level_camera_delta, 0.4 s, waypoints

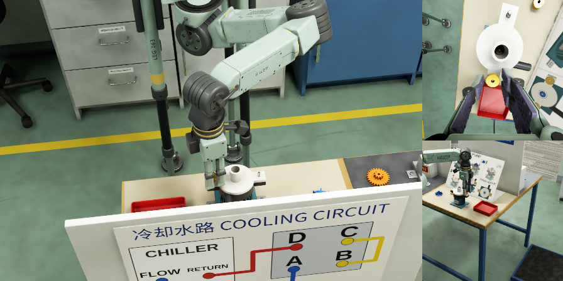R -49 991 812, 0 100 0, 31 0 -95, 34. Camera 1115, -4 73 68, 100 5 0

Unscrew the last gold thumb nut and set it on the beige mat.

R500500500500581500500
